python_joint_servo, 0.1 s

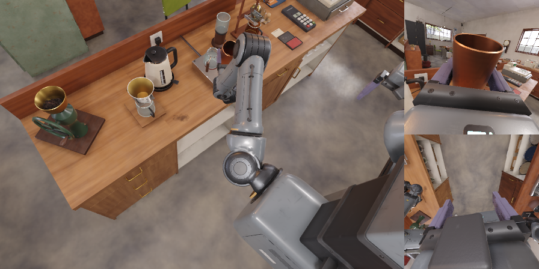R joints 146 -7 -126 61 83 113 -48, 384 76 681, 0 0 -100, 0 -100 0, 94. L joints -57 146 -30 110 47 -96 -39, 484 638 379, 69 70 20, 71 -70 -2, 74. Torso joints 566. Base. Camera -229 228 1206, 36 23 -90, 68 -73 8
right.servo_j([2.556, -0.118, -2.204, 1.059, 1.444, 1.971, -0.830])
right.gripper.move(0.094)
left.servo_j([-1.001, 2.556, -0.522, 1.918, 0.817, -1.670, -0.681])
left.gripper.move(0.074)
torso.move(0.566)
base.move(0.000, 0.000, 0.000)

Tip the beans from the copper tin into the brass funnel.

right.servo_j([2.555, -0.119, -2.203, 1.057, 1.440, 1.972, -0.833])
left.servo_j([-1.001, 2.558, -0.526, 1.917, 0.818, -1.668, -0.678])
left.gripper.move(0.068)
base.move(-0.004, -0.001, -0.019)
